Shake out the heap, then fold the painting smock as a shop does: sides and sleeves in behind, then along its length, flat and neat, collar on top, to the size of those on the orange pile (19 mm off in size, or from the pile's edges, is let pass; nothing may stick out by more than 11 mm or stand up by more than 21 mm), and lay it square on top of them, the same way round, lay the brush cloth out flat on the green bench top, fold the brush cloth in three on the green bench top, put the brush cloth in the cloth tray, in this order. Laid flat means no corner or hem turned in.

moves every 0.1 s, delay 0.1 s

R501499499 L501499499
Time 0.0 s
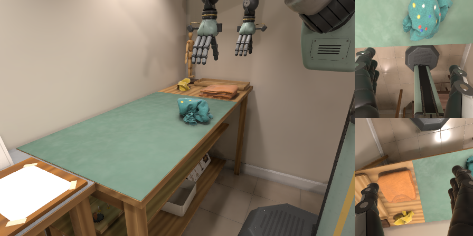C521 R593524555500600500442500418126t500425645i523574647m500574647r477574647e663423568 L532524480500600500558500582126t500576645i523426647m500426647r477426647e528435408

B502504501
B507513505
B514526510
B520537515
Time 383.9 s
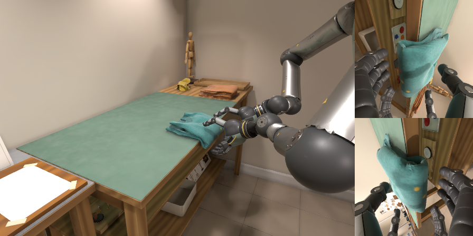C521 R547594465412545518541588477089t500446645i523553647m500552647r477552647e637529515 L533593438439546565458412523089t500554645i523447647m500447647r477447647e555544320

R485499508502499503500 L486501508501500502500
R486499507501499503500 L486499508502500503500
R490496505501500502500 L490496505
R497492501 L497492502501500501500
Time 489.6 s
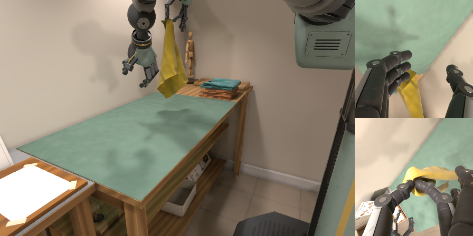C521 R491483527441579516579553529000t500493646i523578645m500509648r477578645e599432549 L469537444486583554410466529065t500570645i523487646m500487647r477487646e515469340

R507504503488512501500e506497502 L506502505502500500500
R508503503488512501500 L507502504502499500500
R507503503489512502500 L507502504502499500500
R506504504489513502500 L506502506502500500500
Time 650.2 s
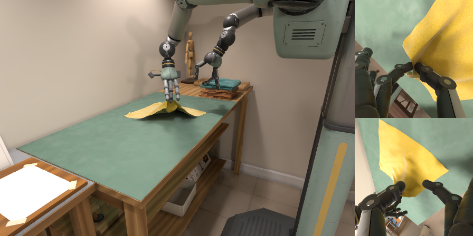C521 R530555528446584493584553489030t500475645i523602630m500523646r477602630e616467584 L492571491506593463485538591000t500510646i523422645m500493647r477422645e511468456

R499498491490514503500 L501495499
R498501490489512504500 L501495499
R497502490488512504500 L500496499
R496502491488512504500 L500496499
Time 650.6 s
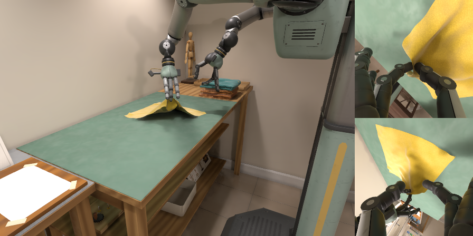C521 R529555523440579491575553460030t500475645i523602630m500523646r477601630e618471585 L492569492506593463485537591000t500510646i523422645m500493647r477422645e512467457

R497502490488511504500e506510501 L501496499
R497502490488511504500 L501495499
R497502490488512505500 L501495499
R497502490487511505500 L501496499e505496504
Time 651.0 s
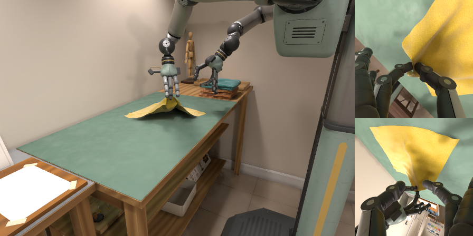C521 R527556520434574489565548441030t500475645i523602630m500523646r477601630e620475585 L492567492506593463485538591000t500510646i523422645m500493647r477422645e512466457

R497502489487511504500 L501495499
R497503489488511504500 L501495499
R497503489488511504500e499514499 L500495498
R497503489488512504500 L500496499
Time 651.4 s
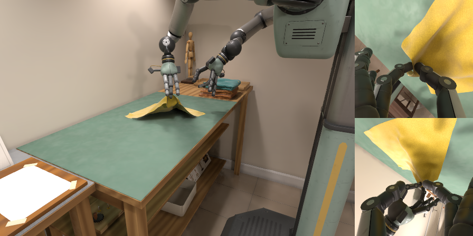C521 R526557515427567487547537420030t500475645i523602630m500523646r477601630e622482585 L492565493506593463485538591000t500510646i523422645m500493647r477422645e513463458

R496501489488512504500 L500495499
R497502489488511504500 L501494499
R497503490488511505500 L501495498
R496503488488511505500 L500495498
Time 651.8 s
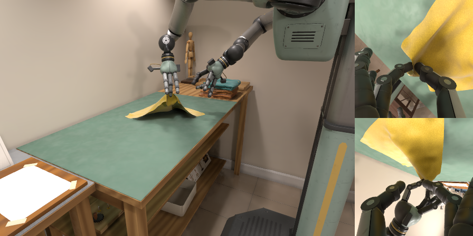C521 R524559511421560489530523407030t500475645i523602630m500523646r477601630e621489584 L492563493506593463485538591000t500510646i523422645m500493647r477422645e513463457

R491505484489505507500 L500495499
R486507480490498510500e491523492 L501495499
R484507479490496512500 L501494499
R483507478491496512500 L500494499
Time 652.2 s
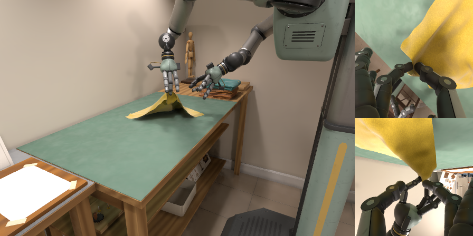C521 R518561504414549484524509403030t500475645i523602630m500523646r477601630e618500581 L492561493506593463485538591000t500510646i523422645m500493647r477422645e513462457

R484508478491495511500 L500494499
R486508480491495511500 L501495499
R492505487 L501497499
hold
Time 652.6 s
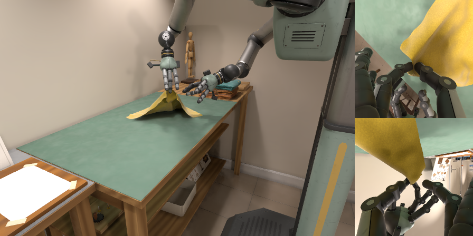C521 R512565495409532473529500404030t500475645i523602630m500523646r477601630e613510576 L491559494506593463485538591000t500510646i523422645m500493647r477422645e514460458

R501499498500500501500
hold
L501499498
L501499498
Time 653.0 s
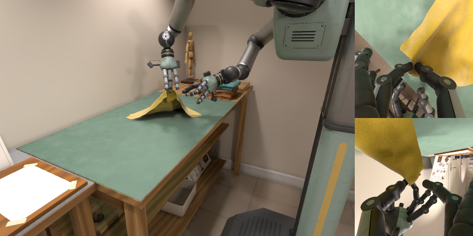C521 R511564495409531473529500404030t500475645i523602630m500523646r477601630e613512575 L492559494506593463485538591000t500510646i523422645m500493647r477422645e514460458

hold
R500499498
R499499498 L501499497
hold
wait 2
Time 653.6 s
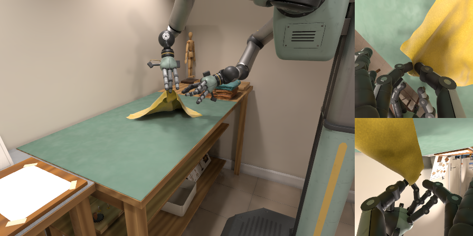C521 R511564495409531473529500404030t500475645i523602630m500523646r477601630e613512575 L492559494506593463485538591000t500510646i523422645m500493647r477422645e514460457

hold
R514497506501498495500 L501503495499500500500
R528495513503496491500e522468518 L502507492497500500500
R534494516504495489500 L503508490496500499500
R532493514504495489500 L503508489497500499500
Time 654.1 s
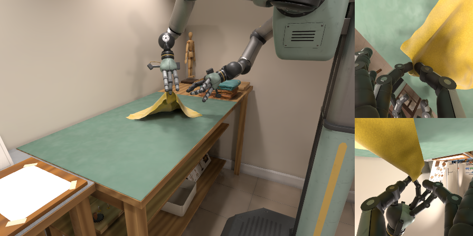C521 R519563499413539470533500405030t500475645i523602630m500523646r477601630e618506579 L492561492506591460485540590000t500510646i523422645m500493647r477422645e514461458

R522496508504495489500 L502511487497500500500
R511500501504495490500 L502515484496500500500
R505502499505495490500 L502516483496500500500
R505502500505496490500 L502516484497500500500
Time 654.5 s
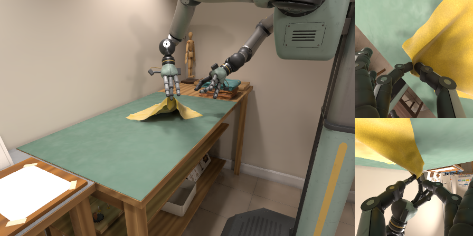C521 R527563502422554467539500408030t500475645i523602630m500523646r477601630e625494583 L493567486507589455486545588000t500510646i523422645m500493647r477422645e514465459

R506501500505496490500 L503516483497500499500
R507502499504496490500 L503514485497500499500
R505501499503497494500 L502509490498500500500
hold
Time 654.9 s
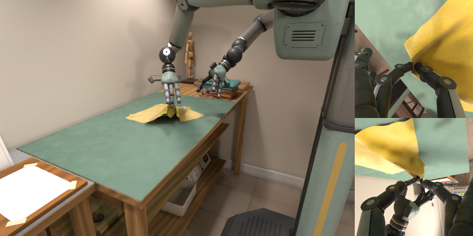C521 R530564502433566466545500411030t500475645i523602630m500523646r477601630e621487584 L493574480508587451486550586000t500510646i523422645m500493647r477422645e513470458

R501500499500500499500 L501499498
hold
L501499498500500500500
hold
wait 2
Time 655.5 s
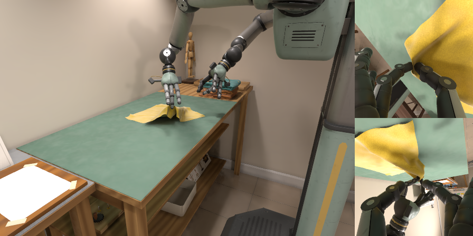C521 R530564503434567466545500411030t500475645i523602630m500523646r477601630e621486584 L493574480508587451486550585000t500510646i523422645m500493647r477422645e513470458

hold
hold
hold
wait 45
L501504496
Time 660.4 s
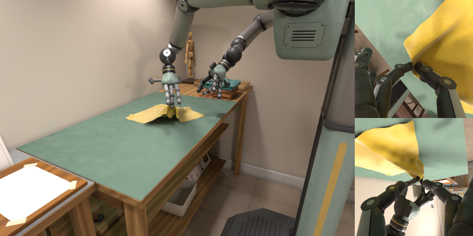C521 R530564503434567466545500411030t500475645i523602630m500523646r477601630e621486584 L493574480508587451486550585000t500510646i523422645m500493647r477422645e513470458

L502509494
L502510492
L501509493
L501506498
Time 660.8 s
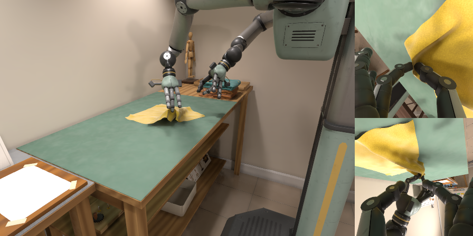C521 R530564503434567466545500411030t500475645i523602630m500523646r477601630e621486584 L494578478508587451486550585000t500510646i523422645m500493647r477422645e512472457

L500503503501500500500
L500502506502500500500
L500502506502500501500
L499502505502500501500
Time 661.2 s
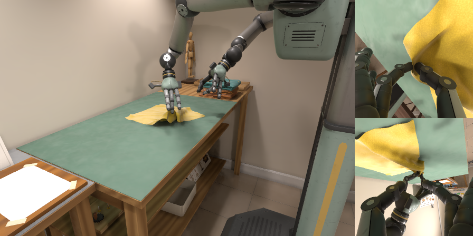C521 R530564503434567466545500411030t500475645i523602630m500523646r477601630e621486584 L494580480508587452486549586000t500510646i523422645m500493647r477422645e512474458

L499502505502500500500
L499502505502500500500
L499502506502500501500
L500502507503500501500
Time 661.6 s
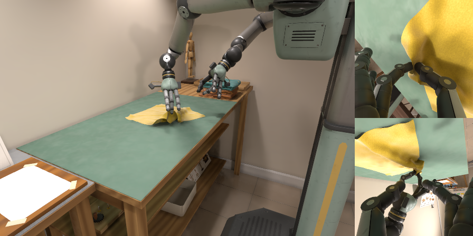C521 R530564503434567466545500411030t500475645i523602630m500523646r477601630e621486584 L493581483507589454486546587000t500510646i523422645m500493647r477422645e513476459

L500503507
L499502506502500500500
L500502505503500500500
L500501503
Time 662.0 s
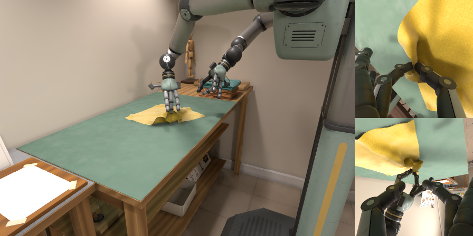C521 R530564503434567466545500411030t500475645i523602630m500523646r477601630e621486584 L492583487507590457486543589000t500510646i523422645m500493647r477422645e515477460

hold
hold
hold
hold
L501502498501500501500
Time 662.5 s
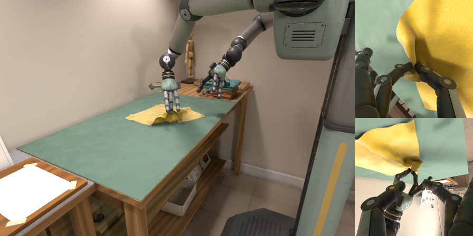C521 R530564503434567466545500411030t500475645i523602630m500523646r477601630e621486584 L492583488507591458486542589000t500510646i523422645m500493647r477422645e515477460

L501505499503500501500
L501506500504500500500
L500506500505500500500
L501506499504500501500
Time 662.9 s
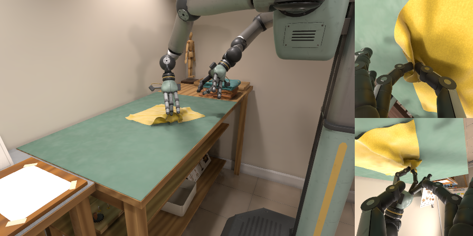C521 R530564503434567466545500411030t500475645i523602630m500523646r477601630e621486584 L492585489506592462486538591000t500510646i523422645m500493647r477422645e513477458

L500506500504500501500
L500506500504500501500
L500506499504500501500
L502504495504500500500
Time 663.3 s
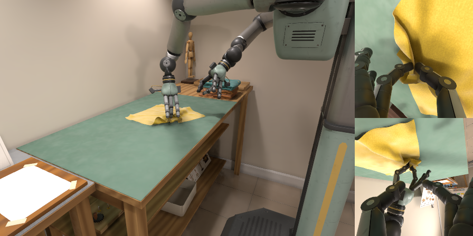C521 R530564503434567466545500411030t500475645i523602630m500523646r477601630e621486584 L492589489505595468485533593000t500510646i523422645m500493647r477422645e509477454

L502501491504500500500e486501484
L502499490503500501500
L502499489503500501500
L502499490503500500500
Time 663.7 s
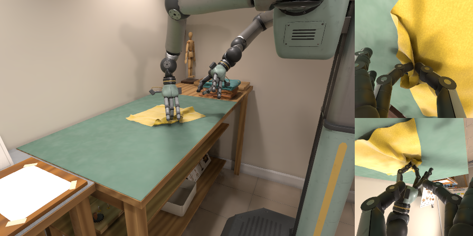C521 R530564502434567466545500411030t500475645i523602630m500523646r477601630e621486584 L493589486504596472485528595000t500510646i523422645m500493647r477422645e504476448

L502499491503499500500
L502500490503500500500
L502500489502500500500
L502500489502500500500
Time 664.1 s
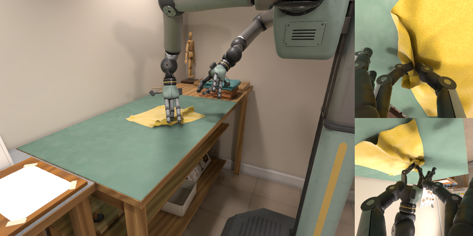C521 R530564503434567466545500411030t500475645i523602630m500523646r477601630e621486584 L493590482504597477485524596000t500510646i523422645m500493647r477422645e499475441

L502500490
L502500489501500501500
L501499490502500501500
L501499494
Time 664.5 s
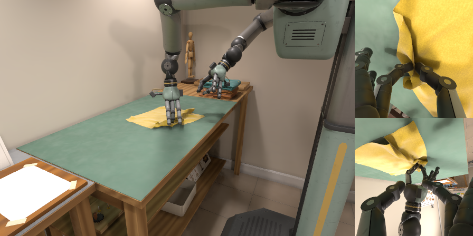C521 R530564503434567466545500411030t500475645i523602630m500523646r477601630e621486584 L494590479503598478485522596000t500510646i523422645m500493647r477422645e496474436

hold
hold
hold
hold
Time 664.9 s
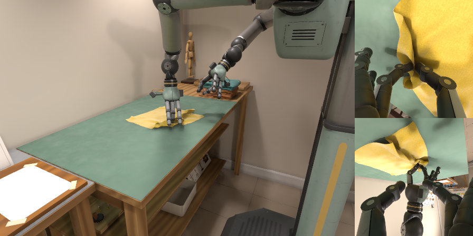C521 R530564503434567466545500411030t500475645i523602630m500523646r477601630e621486584 L494590478503598480485521597000t500510646i523422645m500493647r477422645e495473434

L500499497m500543468
L500499495t500479487i500494497m500531479r500494497
L501500495t500500496i500483490m500504494r500486492
L502500496t500516499i500482489m500483499r500479487
